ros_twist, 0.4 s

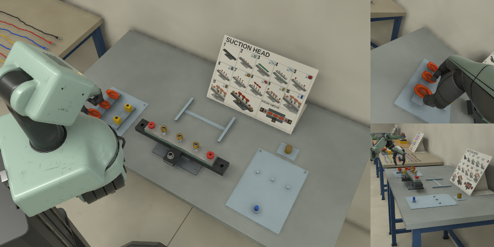R 152 628 94, 0 0 -100, 86 51 0, 27, tips 19 24 149, 20 88 150, 8 52 90, -13 48 80. Base. Camera 104 -464 1326, 24 54 -81, 89 -45 -4

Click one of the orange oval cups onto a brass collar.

twist: {linear: {x: 0.000, y: 0.001, z: -0.057}, angular: {x: 0.00, y: 0.00, z: 0.00}}
gripper: {position: 0.027}
thumb: {thumb_x: 0.000, thumb_y: 0.000, thumb_z: 0.000}
index: {index_x: 0.000, index_y: 0.000, index_z: 0.000}
middle: {middle_x: 0.000, middle_y: 0.000, middle_z: 0.000}
ring: {ring_x: 0.000, ring_y: 0.000, ring_z: 0.000}
cmd_vel: {linear: {x: 0.000, y: 0.000}, angular: {z: 0.000}}
